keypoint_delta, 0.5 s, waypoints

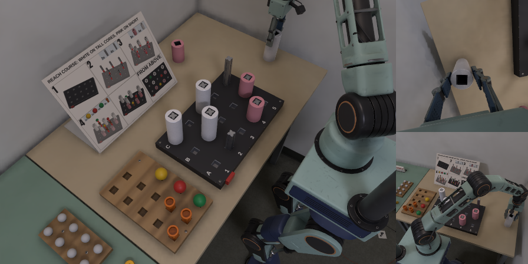R 308 819 1027, 1 100 0, -58 1 -81, 56. Camera 929, 0 82 57, 100 0 0

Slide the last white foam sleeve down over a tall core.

R500494500491501488509501512
